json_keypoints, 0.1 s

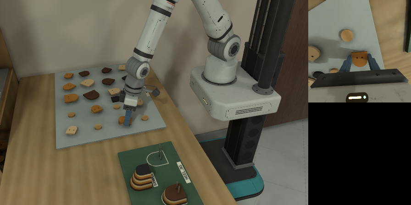R 525 157 27, 23 3 -97, 27 96 10, 48. Base. Camera 630 1005 709, -20 -79 -58, -97 25 0
{"arm": {"points": [497.6, 153.1, 144.1, 515.7, 124.9, 24.0, 533.8, 189.6, 30.5]}, "base": [0.0, 0.0, 0.000]}

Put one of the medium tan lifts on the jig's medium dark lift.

{"arm": {"points": [497.3, 154.2, 151.4, 517.1, 131.3, 31.9, 532.1, 185.4, 37.4]}}
